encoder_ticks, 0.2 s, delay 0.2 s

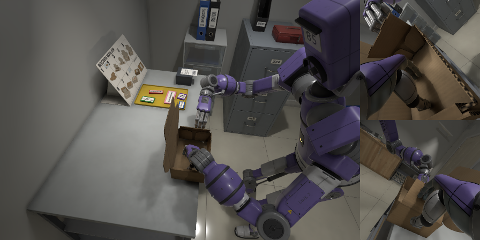R joints 53 37 -21 105 95 -72 -53, 459 -81 109, 7 43 -90, 10 90 43, 53, tips 15 12 124, 22 79 124, 4 82 125, -12 82 122. L joints 59 35 -39 101 68 -68 -56, 506 85 18, 29 -2 -96, -3 100 -3, 63, tips 13 -6 124, 21 -85 125, 4 -85 125, -12 -86 121. Torso joints 422. Base. Camera 519 595 805, 6 -70 -71, -99 -12 4
2646,2469,1803,3248,3126,1224,1448,53,15,12,124,22,79,124,4,82,125,-12,82,122,2724,2444,1609,3194,2819,1273,1406,63,13,-6,124,21,-85,125,4,-85,125,-12,-86,121,422,0,0,2048

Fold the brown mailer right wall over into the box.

2774,2420,1615,3227,2889,1148,1527,56,15,12,124,21,85,125,4,82,125,-12,82,122,2716,2439,1608,3169,2829,1285,1379,59,15,-10,124,21,-84,125,4,-85,125,-12,-86,121,421,0,0,2048
